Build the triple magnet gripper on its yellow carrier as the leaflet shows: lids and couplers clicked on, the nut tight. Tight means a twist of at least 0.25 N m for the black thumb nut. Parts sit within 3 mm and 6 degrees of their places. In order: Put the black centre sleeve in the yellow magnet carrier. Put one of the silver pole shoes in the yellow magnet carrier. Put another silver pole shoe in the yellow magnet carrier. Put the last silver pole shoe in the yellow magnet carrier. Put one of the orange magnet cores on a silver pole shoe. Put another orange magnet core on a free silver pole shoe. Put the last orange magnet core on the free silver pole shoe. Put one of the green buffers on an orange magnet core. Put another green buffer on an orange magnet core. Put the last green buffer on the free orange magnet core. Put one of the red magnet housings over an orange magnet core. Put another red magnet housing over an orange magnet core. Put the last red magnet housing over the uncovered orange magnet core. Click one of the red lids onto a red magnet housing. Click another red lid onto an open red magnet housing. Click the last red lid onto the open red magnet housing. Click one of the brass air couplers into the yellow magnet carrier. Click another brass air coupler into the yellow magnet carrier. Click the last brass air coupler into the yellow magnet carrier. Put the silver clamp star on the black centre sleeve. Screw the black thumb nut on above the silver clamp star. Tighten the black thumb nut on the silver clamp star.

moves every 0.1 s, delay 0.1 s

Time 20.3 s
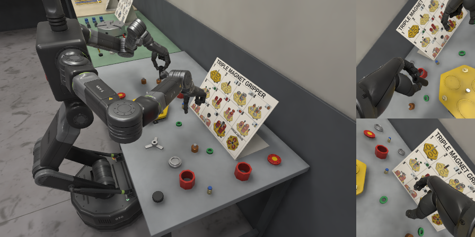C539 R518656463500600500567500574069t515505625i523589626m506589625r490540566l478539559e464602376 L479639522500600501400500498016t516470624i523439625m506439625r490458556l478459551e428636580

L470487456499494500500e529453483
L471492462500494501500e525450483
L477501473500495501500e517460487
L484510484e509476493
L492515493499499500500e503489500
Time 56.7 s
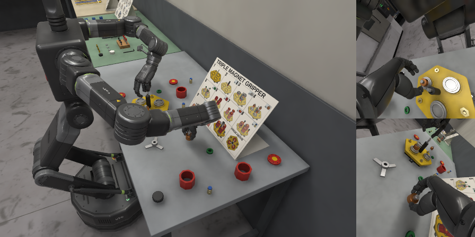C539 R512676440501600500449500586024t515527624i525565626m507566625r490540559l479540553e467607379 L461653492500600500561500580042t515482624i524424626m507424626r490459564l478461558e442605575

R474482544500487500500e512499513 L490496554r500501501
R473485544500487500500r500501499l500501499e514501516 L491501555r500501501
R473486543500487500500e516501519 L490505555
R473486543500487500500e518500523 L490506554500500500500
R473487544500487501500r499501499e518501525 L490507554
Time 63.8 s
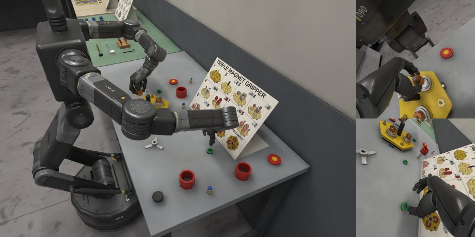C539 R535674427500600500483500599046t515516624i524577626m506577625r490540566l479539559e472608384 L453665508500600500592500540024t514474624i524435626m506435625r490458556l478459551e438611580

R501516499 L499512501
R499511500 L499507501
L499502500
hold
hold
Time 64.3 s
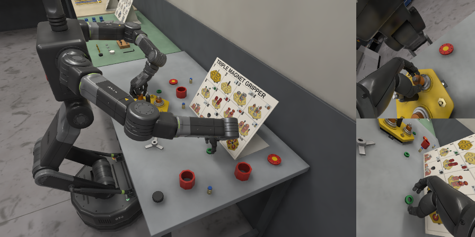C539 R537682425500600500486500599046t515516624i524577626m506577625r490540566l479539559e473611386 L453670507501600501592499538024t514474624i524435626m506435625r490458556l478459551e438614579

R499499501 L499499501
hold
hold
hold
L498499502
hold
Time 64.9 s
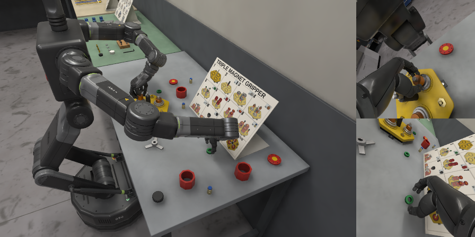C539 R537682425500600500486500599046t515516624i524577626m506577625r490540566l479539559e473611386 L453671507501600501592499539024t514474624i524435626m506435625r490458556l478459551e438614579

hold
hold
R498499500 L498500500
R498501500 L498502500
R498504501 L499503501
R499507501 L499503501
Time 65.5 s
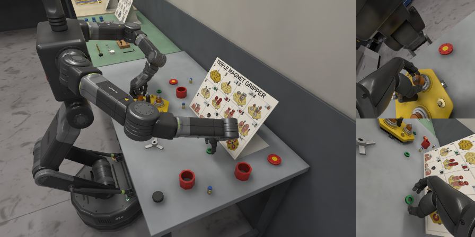C539 R536682425500600500486500599046t515516624i524577626m506577625r490540566l479539559e473611386 L453671507501600501592499539024t514474624i524435626m506435625r490458556l478459551e438615579

R499509501 L499503501
R498509500 L499504501
R498507500 L499504501
R499506500 L498504501
R499503501
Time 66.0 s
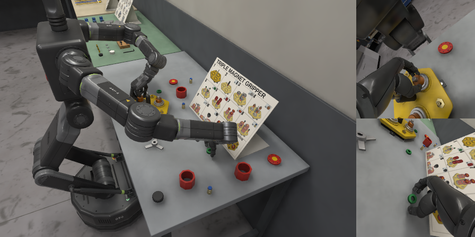C539 R536687425500600500486500599046t515516624i524577626m506577625r490540566l479539559e474613388 L453673507501600500592499539024t514474624i523435626m506434626r490458556l478459551e438616579

L499502501
L499500501t504479493r500499500l500499500
Rt500501500
hold
Rt500506500i500494500m500495500 Lt502489497i499505498m500505498
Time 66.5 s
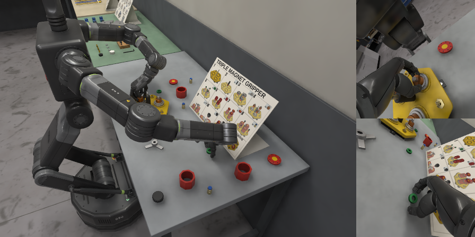C539 R536688425500600500486500599046t515516624i524577626m506577625r490540566l479539559e474614388 L453674508501600500592499539024t514474624i523435626m506435625r490457556l478458551e438616579

Rt500511500i500489500m500489500 Lt500500501i500501500m500501500r500501500l500501500
Rt500512500i500487500m500488500 L499499501t500501500i500499500m500499500
Rt500512500i500486500m500488500 Lt500501500i500498500m500498500
Rt500511500i500493500m500490500 Lt500501500i500498500m500498500
Rt500501499i500497499m500499500 Lt500502500i500497500m500497500
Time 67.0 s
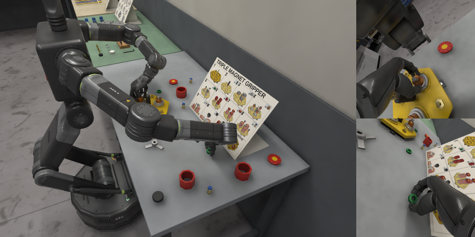C539 R536688425500600500486500599026t515525625i524566626m506565625r490540566l479539559e474614388 L453674508501600500592499538028t513476624i524434626m506433626r490458556l478459551e438616579

Rt501508497i499495498m500498498r500500499 L499497500t501508500i500490500m500491500r500500503l500500502
Rt501514495i498492497m500495496r500500497l501501498 L499494500i500490500m500491500r500501503l501501503
R498498500t502519495i498490497m500493497 L499488503500498500500t501505500r500501507l501502506
R497493501r500500497l501500497 L500481508500494500500t501501500e497488510
R494485506500498499500m500493497r500500497l500500498 L501476514499490500500l500500503e493485517
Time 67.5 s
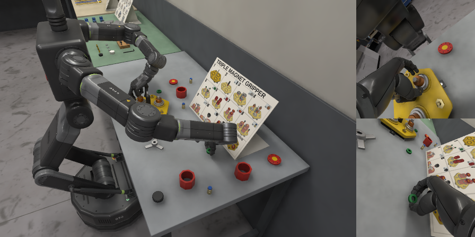C539 R536688426500600500486500599023t515526624i524564626m506563625r490540564l479540558e474614388 L453672508501600501592499539046t514484624i524423626m506423626r490459560l478460554e438615579

R487478515500495499500m500492497l500500498 L501476518499487500500r500500502l500500502
R479475525500491500500r500500497l500500498e496486492 L501479521500484500500r500500502
R474475533500488500500 L502482522500484500500
R471476538500486500500r500501497l500501498 L502484523500483500500r500500502l501500501
R469478539500485500500 L502486522500483500500
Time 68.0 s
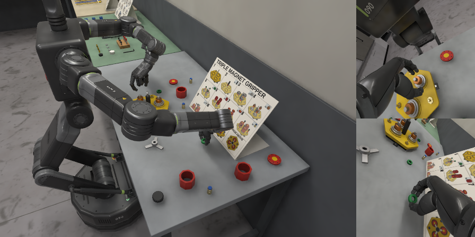C539 R529678435501600500474500597022t515526624i524564626m506563625r490540560l479540554e472608384 L454661517501600500580499560046t515483624i524423626m506423626r490460565l478461558e431609591

R469480540500485501500r500501498l500501498 L501488521500484500500
R469481540500485501500 L501488522500484500500
R468482541500484500500r500501498l500501498e509495510 L502489522500483500500
R467483540501484500500e510494511 L502490522500483500500
R467484540501485500500 L502491522500484500500e480490517
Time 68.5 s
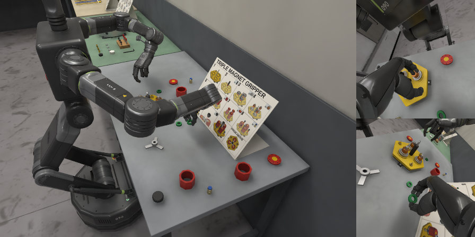C539 R514668455501600500449501586022t515526624i524564626m506563625r490541557l478541552e474606386 L456655529500600500558499581046t515483624i524423626m506423626r490460566l479461559e421606603

R467485540500485501500 L502491522500484500500e479491516
R467485542500484501500 L502492522500483499500
R467487543500484500500 L502494522500483500500
R467487542500484500500 L502495522500484500500
R467488542500484500500 L502495522500484500500
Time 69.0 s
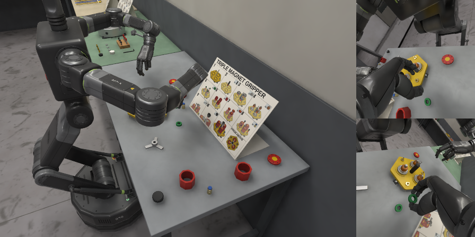C539 R499662474500600500429500570022t515526624i524564626m506563625r490542556l478542551e481605397 L457652539501600501534499594046t515483624i524423626m506423626r490460566l479461559e409603611

R466490542500484500500e517498538 L502496522500484500500
R467493542500485500500 L502498522500484500500
R469497539501486500500 L502500521500484499500
R474502532501488501500 L501503519500485499500
R481508523500491501500 L501506516500487500500
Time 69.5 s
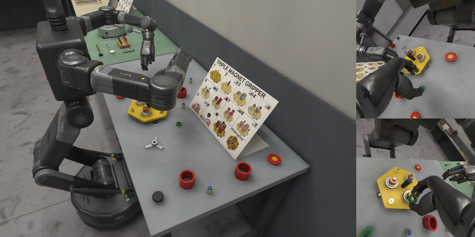C539 R481657498501600500411501545022t515526624i524564626m506563625r490542556l478542551e490605416 L459650552500600500503500600046t515483624i524423626m506423626r490460566l479461559e398602617

R489515512500495500500 L501509513500489500500
R495517504e500506506 L501510509500493500500e492500503
R499514500e500503502 L500509504501496500500
R500508499 L500505500
hold
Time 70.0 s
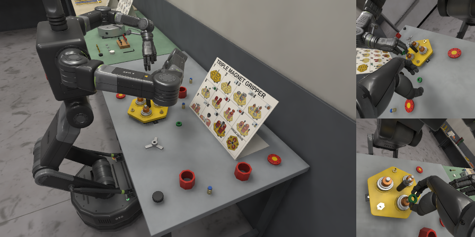C539 R476664505500600500407500538022t515526624i524564626m506563625r490542556l478542551e491608424 L460655558500600500486500599046t515483624i524423626m506423626r490460566l479461559e392603619

R499500499
hold
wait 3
R500499498 L500499498
hold
hold
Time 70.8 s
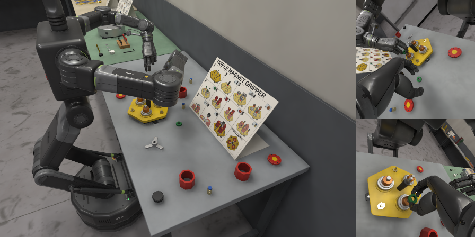C539 R476665504500600500407500538022t515526624i524564626m506563625r490542556l478542551e491609424 L460656558500600501486499599046t515483624i524423626m506423626r490460566l479461559e392603619

R500499499
hold
hold
R499501499
R499502499
R499503499
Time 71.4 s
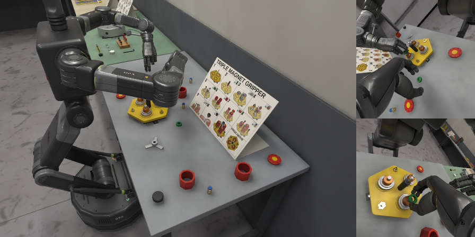C539 R476666504500600500407500538022t515526624i524564626m506563625r490542556l478542551e491609424 L460656558500600501486499599046t515483624i524423626m506423626r490460566l479461559e392603619

R500503500
R499504500
R499505499
R499506499
R499507499
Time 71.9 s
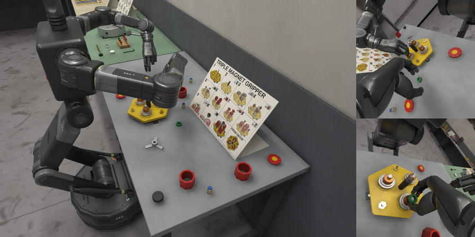C539 R476668504500600500407500538022t515526624i524564626m506563625r490542556l478542551e491610424 L460656558500600501486499599046t515483624i524423626m506423626r490460566l479461559e392603619

R499507499
R499506499
hold
hold
hold
Rt501509498i499495499m500496499
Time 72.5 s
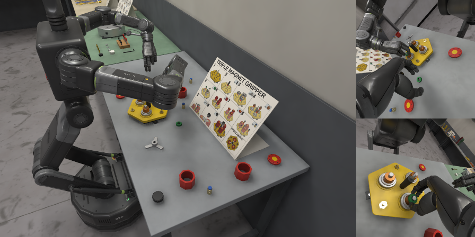C539 R476671504500600500407500538023t515526624i524564626m506564625r490542556l478542551e490612424 L460656558500600501486499599046t515483624i524423626m506423626r490460566l479461559e392603619

Rt500501500i500499500m500499500
R499499500t500499500i500501500m500501500
Rt500499500i500502500m500502500
R500499499t500498500i500503500m500503500
R500498499t500498500i500503500m500503500
R500494499t500492500i500509500m500509500r500499504l500499503
R501490498i500510500m500510500
R506485491500501500500r500499507l501498506
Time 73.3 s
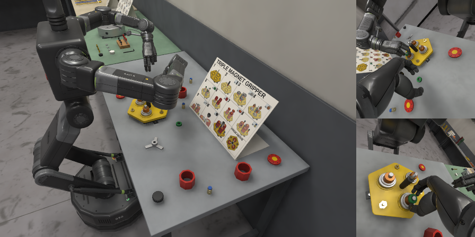C539 R476670504500600500407500538033t515521624i524569626m506569625r490542557l478541551e491612424 L460656558500600501486499599046t515483624i524423626m506423626r490460566l479461559e392603619

R512481483500503500500m500504500
R520484472500506500500r500500504l500500503
R526491465500508500500l500500502e492491466
R531498461500509500500r500500502l500500502e490493466
R532503460500509500500e489497469
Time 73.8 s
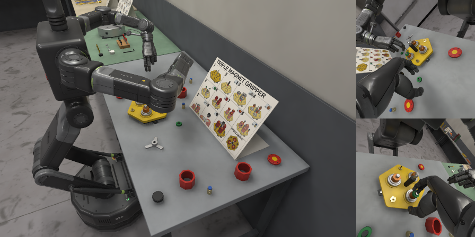C539 R482664496500600500410500543046t515516624i524577626m506577625r490541564l478540557e488608413 L460656558500600501486499599046t515483624i524423626m506423626r490460566l479461559e392603619

R531510460500509500500e488501471
R528515463500508500500
R524521468500507500500
R520525474500506500500
R512527484
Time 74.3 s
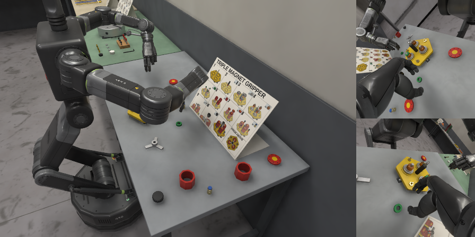C539 R498668476500600501417499557047t515516624i524577626m506577625r490541566l478539559e483609400 L460656557500600501486499599046t515483624i524423626m506423626r490460566l479461559e392603619

R504524493499501499500
R500518498
R499511500
R499505501
hold
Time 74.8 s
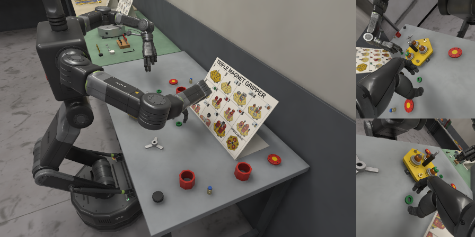C539 R503681470500600500420500560047t515516624i524577626m506577625r490541566l478539559e482613400 L460656557500600501486499599046t515483624i524423626m506423626r490460566l479461559e393603619

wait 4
R498498500
hold
hold
hold
R500501500
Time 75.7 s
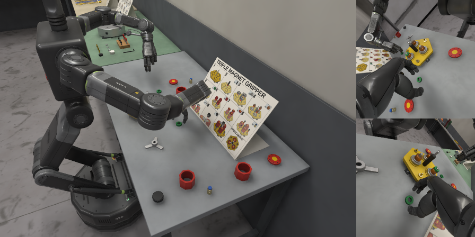C539 R502681470501600500420500560047t515516624i524577626m506577625r490541566l478539559e482613400 L460656557500600501486499599046t515483624i524423626m506423626r490460566l479461559e392603619

R499503501
R499506501
R499508500
R499510499e501501502
R499510500
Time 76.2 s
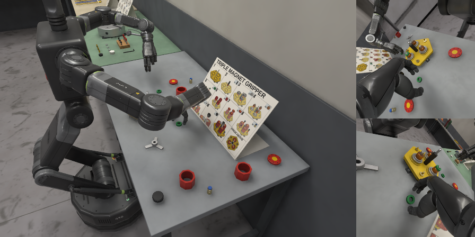C539 R502684471500600500420500560047t515516624i524577626m506577625r490541566l478539559e482614400 L460656557500600501486499599046t515483624i524423626m506423626r490460566l479461559e392603619

R500509500
R499507500
R499503500
R499502500
Ri499500499
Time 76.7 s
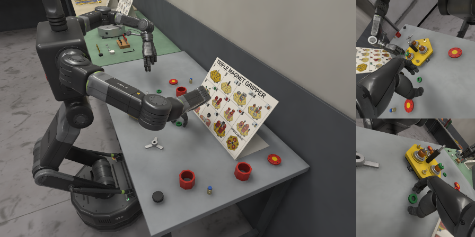C539 R503688471500600500420500560046t515516624i524577626m506577625r490541566l478539559e482615401 L460656557500600501486499599046t515483624i524423626m506423626r490460566l479461559e392603619

Rt500501500
hold
Rt500506500i500494500m500495500 L499497499
Rt500512500i500489500m500489500 L499494499
Ri500489500m500488500 L500491499500502500500
Rt500513499i500489500m500488500 L502488498500504500500
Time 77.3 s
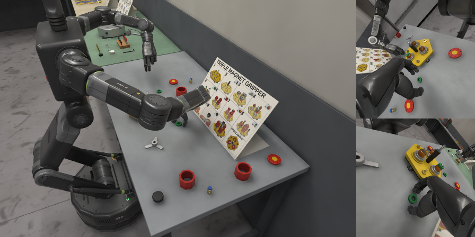C539 R503688471501600500420501560040t515517625i523571625m506574625r490541566l478539559e482615401 L460655557500600501486499599046t515483624i524423626m506423626r490460566l479461559e393603619

Rt500514499i500490500m500489500 L504489496500507500500
Rt500515499i500496500m500495500 L505493495500509500500
Rt500504499i500501500 L507498494500511500500
Rt501511497i500498499m500498498 L508502493500513500500
R497499501t501517495i499494498m499494497r500500497l501500498 L508505492500514500500
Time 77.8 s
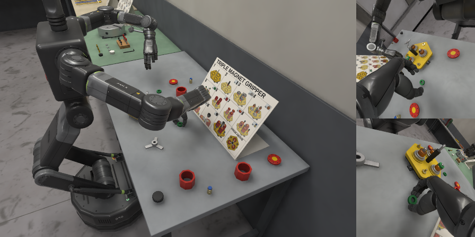C539 R503688470501600500420501560025t515522626i524562625m507562626r490541566l478539559e482615401 L462651555500600501499499600046t515483624i524423626m506423626r490460566l479461559e398602617

R497493501t502522494i499492497m499493496 L508508492500514500500
R493483502501501501500m499492496r500500497l501500497 L509510492500514500500
R485471504501503500500i498491497m500491496r500500497 L509512492500514500500e522504487
R475464507500505500500t501518496m500491497l500500498 L508514492500514500500e522504486
R466462511500506500500r500500497l500500498 L507515493500514499500
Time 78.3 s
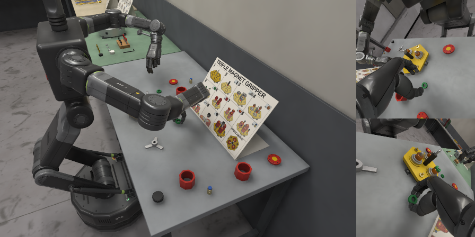C539 R500682472501600501421500561022t515524624i524562625m506561625r490541562l479539556e481613399 L467656551500600500524500597046t515483624i524423626m506423626r490460566l479461559e410605611

R459465513500507500500 L507516493500514499500
R454467515500508500500r500500497l500501498 L508518493500514500500
R452470515500509501500 L509520493500514500500
R452473516501509501500r500501498l500501498e497488494 L509522493500514500500
R454479515501508501500 L507524493501512500500
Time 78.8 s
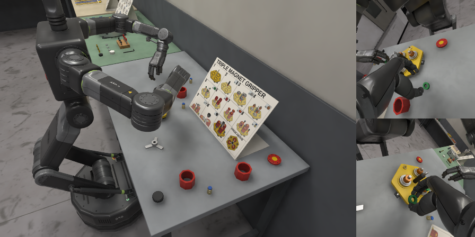C539 R480664478501600500430501571022t515524625i523562625m506561625r490540558l479540553e478606391 L472665547500600500548500588046t515483624i524423626m506423626r490460566l479461559e420610602

R458487513500507501500 L505527494501510500500
R468498509500506501500t500518495r499501499l500501499 L503525497500506499500e510509488
R481509506 L501521499
R491515503500501500500 L500514500
R496515501r500501499 L499510500
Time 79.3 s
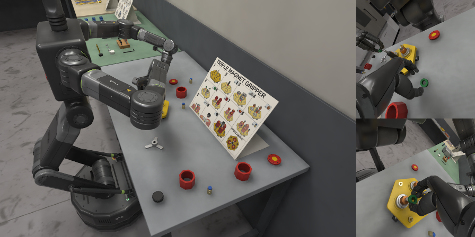C539 R462660484500600500438500579022t515524625i523562625m506561625r490542557l478541552e478604391 L475677544500600500560500580046t515483624i524423626m506423626r490460566l479461559e426615595

R499509500 L499505500
hold
R499500500
hold
L499499501
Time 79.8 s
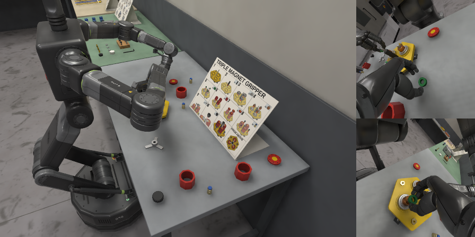C539 R461665484500600500438500579022t514524624i523561625m506561625r490543556l478542551e478606391 L475681544501600500560500580046t515483624i524423626m506423626r490460566l479461559e426617595

hold
hold
L498499501
L498499502
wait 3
R498501501 L499501500
R498502502 L499503501
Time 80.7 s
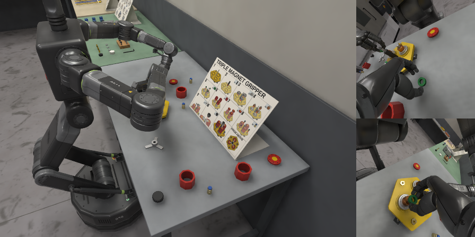C539 R461665484500600500438500579022t514524624i523561625m506561625r490543556l478542551e478606391 L475681545501600500560500580046t515483624i524423626m506423626r490460566l479461559e426617595

R498503502 L499506501
R498503501 L499508501
R498504500 L499510501
R498505500 L499510500
R499506500 L499509500
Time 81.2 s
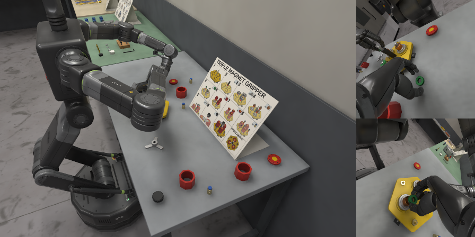C539 R461667485500600500438500579022t514524624i523561625m506561625r490543556l478542551e478607392 L475685545501600500560500580046t515483624i524423626m506423626r490460566l479461559e426619594

R499506501 L499507500
R499506501 L499504500
R499506500
hold
hold
